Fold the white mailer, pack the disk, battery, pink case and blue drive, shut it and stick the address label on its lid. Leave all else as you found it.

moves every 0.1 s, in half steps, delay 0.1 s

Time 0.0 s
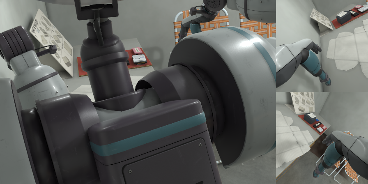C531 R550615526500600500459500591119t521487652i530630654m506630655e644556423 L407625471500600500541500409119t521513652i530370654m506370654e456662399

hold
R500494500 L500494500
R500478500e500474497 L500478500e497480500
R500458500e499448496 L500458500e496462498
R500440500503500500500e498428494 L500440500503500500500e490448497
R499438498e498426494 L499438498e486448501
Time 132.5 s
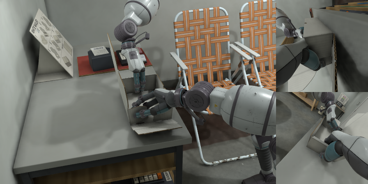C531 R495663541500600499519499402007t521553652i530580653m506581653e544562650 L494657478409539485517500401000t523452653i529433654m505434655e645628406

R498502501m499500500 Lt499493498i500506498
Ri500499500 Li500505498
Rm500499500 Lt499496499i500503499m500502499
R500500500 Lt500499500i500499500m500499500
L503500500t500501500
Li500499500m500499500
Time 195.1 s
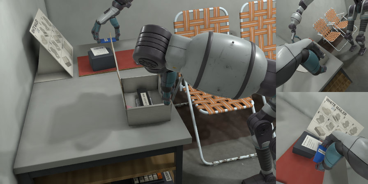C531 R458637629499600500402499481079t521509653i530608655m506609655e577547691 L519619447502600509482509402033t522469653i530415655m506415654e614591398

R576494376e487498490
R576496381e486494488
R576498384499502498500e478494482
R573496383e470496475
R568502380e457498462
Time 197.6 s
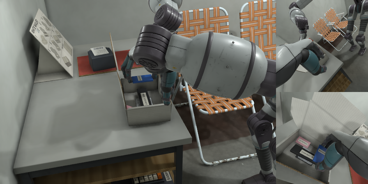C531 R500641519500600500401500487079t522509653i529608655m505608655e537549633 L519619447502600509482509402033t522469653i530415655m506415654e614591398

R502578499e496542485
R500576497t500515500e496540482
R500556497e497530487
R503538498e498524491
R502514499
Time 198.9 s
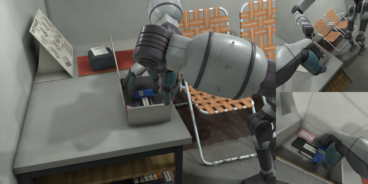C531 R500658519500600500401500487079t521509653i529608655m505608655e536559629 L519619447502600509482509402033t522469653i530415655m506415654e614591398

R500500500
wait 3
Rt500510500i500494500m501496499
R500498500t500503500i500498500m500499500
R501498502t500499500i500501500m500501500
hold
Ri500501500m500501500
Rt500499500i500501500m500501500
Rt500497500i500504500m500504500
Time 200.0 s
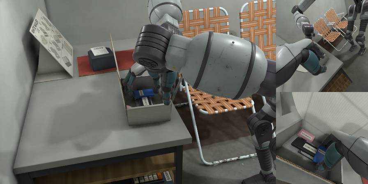C531 R500658519500600500401500487083t521507653i529610655m505610655e536559630 L519619447502600509482509402033t522469653i530415655m506415654e614591398

Rt500492500i500507500m500506500
Rt500494500i500505500m500505500
Ri500502500m500502500
hold
R500498500
R500492500t500501500
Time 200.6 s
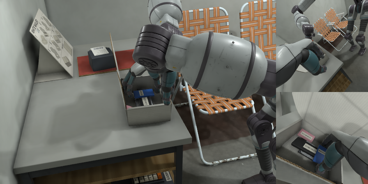C531 R500658519500600500401500487095t521500653i530616655m505615655e536559630 L519619447502600509482509402033t522469653i530415655m506415654e614591398

R503474500
R506448501
R506418508500492500500e507448528
R507402515500484500500e513434546
R505408522500470500500e520436558
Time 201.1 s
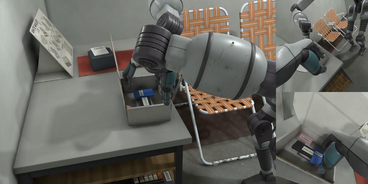C531 R501645520499600500401499484094t521501653i530616655m505615655e536554632 L519619447502600509482509402033t522469653i530415655m506415654e614591398

R503428526500456500500e528450567
R498444532500444500500e534456575
R494450538499438498500e539460579
R495454542500436497500e540460573
R494452541500436497500e538456561
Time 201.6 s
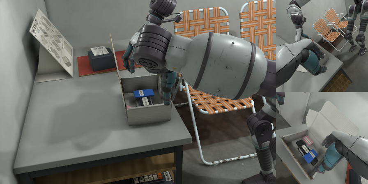C531 R501628529499600501420500439094t521501653i530616655m505615655e545538652 L519619447502600509482509402033t522469653i530415655m506415654e614591398

R496454537499440498500e534460550
R497462528499450498500
R497480515499470498500
R497492505499488498500
hold
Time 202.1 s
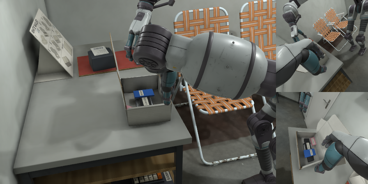C531 R500620534499600500446499416094t521501653i530616655m505615655e551533660 L519619447502600509482509402033t522469653i530415655m506415654e614591398

hold
R500500500500498500500t500501500 L498498501t500501501i500499500m500499501
R492494503500484503500t500505500i500496500m500496500 L487492513500504503500t500505501i500495500m500495501
R485488507499468506500t500508500i500493500m500493500 L473486524501510507500t500508500i500492500m500492500
R476482511499456508500t500510500i500490500m500490500 L460480534500514510500t500510500i500490500m500490500
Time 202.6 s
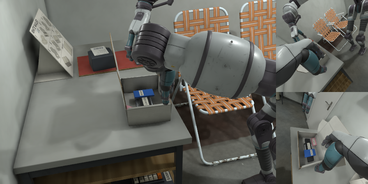C531 R500619534498600500452499412090t521503653i530613655m505613655e551533660 L518618448500600509480509403038t522471654i530413655m506412655e613591398

R473482511499450511500t500511500i500490500m500489500e503536513 L453478537500514513500t500510500i500491500m500491500
R472478512497444512500t500510500i500489500m500489500e500566513 L449476538500516513500m500494500
R468478515499438511500t500508500i500495500m500498499e497592510 L445474541500516516500
R465478517500434513500t500498500i501500500m500499500e492604496 L442474546500518516500
R460476517498428514500t500499500i500499500m500498500e485588478 L437468550501520517500
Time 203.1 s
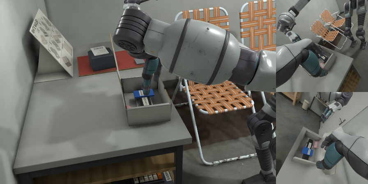C531 R492614537489599496498495400063t521518653i530600655m505601654e551545663 L505613458491599510466506406060t521482654i530402655m506402655e601589406

R458474518500422516500t500505500i500495500m500497500 L433466553499522518500
R455472518498420517500t500501500i500499500m500499500 L433472551499522518500
R456474512500422516500t500502500i500499500m500499500 L440482543501524514500
R453484509500430513500t500499500e463500427 L448500528500524510500
R452498497502444509500 L454516516499524506500
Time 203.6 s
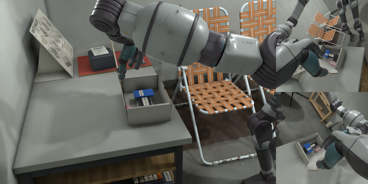C531 R481607541482597482561497421060t521518653i530598655m505599654e546559653 L488606470480597514447502415060t521482654i530402655m506402655e585583420

R456518489504460505500 L464532506500520503500
R470544485504474502500 L480550503
R481560489504486502500 L494558502498504501500
R492572496e496526482 L501558502e509522498
R499564498503506500500e503522500 L502548503498494501500e512520493
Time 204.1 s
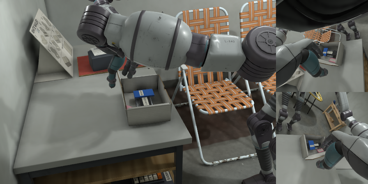C531 R473616539485596478580499441060t521518653i530598655m505598654e539562638 L482617471480597517437501422060t521482654i530402655m506402655e578582429

R499536496500524500500e509512521 L499526506500476500500e521522481
R501512492500542500500e515502539 L499510511500460500500
R505498491501552502500e520494551 L503500510500450500500
R516494488500558500500e526492559 L512494511501442502500
R525492490498566501500e529480569 L522494511501434502500
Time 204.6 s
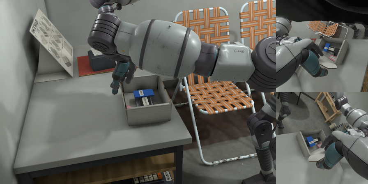C531 R473623537479597485560500420060t521518653i530598655m505598655e541564643 L482622474477597509462500408060t521482654i530402655m506402655e583588424

R530492486498570501500 L528494516501428502500
R531492481498570501500 L529494523501430502500
R527490473497564502500 L523492533502436503500
R524492466497554502500t502501500e506462513 L515494539502446503500t502499500
R520496461497542502500e496468495 L512496544504458502500
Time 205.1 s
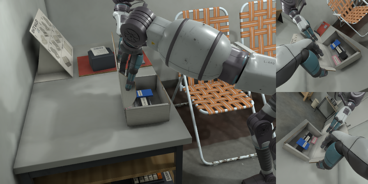C531 R480621533474596499507501400060t520517653i530598655m506597654e546558655 L488620479475597495518499402061t520484653i530402655m506403654e598595412

R516496456498528501500m500502500e489478480 L506496546503472500500t502498499
R515496460498518501500t503502500e488488479 L502498544501482502500t502497499
R509496475 L501498530t503496499
R502498496500500500500 L501498507500500500500t503495500m499498500
R492488522500488500500t502503500 L498488478500512500500
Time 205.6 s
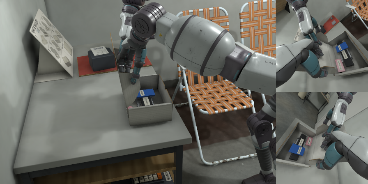C531 R483621526473596503489500401062t521516653i530598655m506598654e545553652 L489620488476597491536500407061t521484653i530402655m506402654e600597411

R488482540500482500500t502504500 L496480460500518500500t502495500
R490472549500480500500 L498472453500520500500
R496462544499484498500 L502462460502516499500t500497500m501501500
R500446536498494497500t500502500e516480526 L506448469503506498500t499499500e500470487
R503444526495506494500t499501500 L507444477506494495500
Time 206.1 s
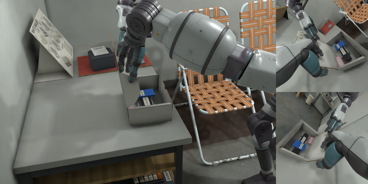C531 R481614535473596498502499400059t523519653i530598655m506599654e548553658 L489613479475597495523501403058t523480653i530402655m506401654e600594409

R499458518490520487500t498499500 L505462481513480490500t498502500
R496484518484532477500 L501486479522466483500
R489498524474548467500t499498500 L496498472534452475500t499502500
R485498530466560460500m500499500e530510545 L495500465542442469500
R487498536462564459500e537508550 L497502461546436468500
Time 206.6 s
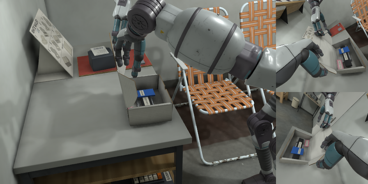C531 R481607541493599487468485406060t521518653i530598655m506599654e554552667 L490606473491599512554515417059t521481653i530402655m506402654e604593405

R490498536462564459500 L499498460546434468500
R487502536462566459500 L496500460545434470500
R479516535464566457500 L488514459545434470500m499500500
R465526536464564457500e526510530 L474526457546434468500e540522483
R455534536465564459500 L463532453545436470500
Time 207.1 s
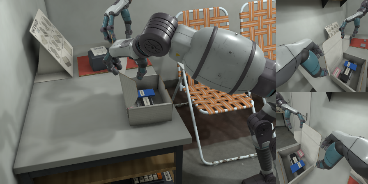C531 R478608548511590457422481441060t521518653i530598655m506598654e561554676 L488607465500590545591519463059t521482653i530402655m506402654e614598401

R449536535466560460500 L463538453543440471500
R453534527470554468500 L466538460537446476500
R465540517479540476500 L472542474526460482500
R481546505486526486500e495512494 L480546491516474488500
R491556495494512492500 L490556503506488495500
